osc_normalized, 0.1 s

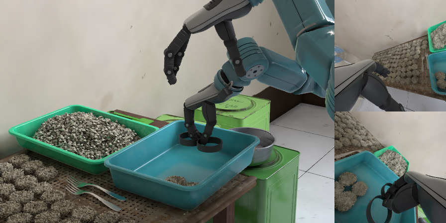R 540 -164 563, 0 0 -100, 70 -71 0, 2, tips 16 39 124, 21 55 125, 5 56 125. L 577 84 790, 0 0 -100, -100 0 0, 96, tips 15 12 123, 21 -106 124, 4 -106 125. Camera 756 968 1055, -12 -93 -35, -99 13 -2

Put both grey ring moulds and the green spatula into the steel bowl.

[-0.055, -0.102, 0.014, 0.002, 0.005, 0.021, 1.00, 0.000, 0.000, 0.000, 0.000, 0.000, 0.000, 0.000, 0.000, 0.000, 0.000, 0.001, 0.000, 0.000, 0.000, 0.000, -1.00, 0.000, 0.000, 0.000, 0.000, 0.000, 0.000, 0.000, 0.000, 0.000]
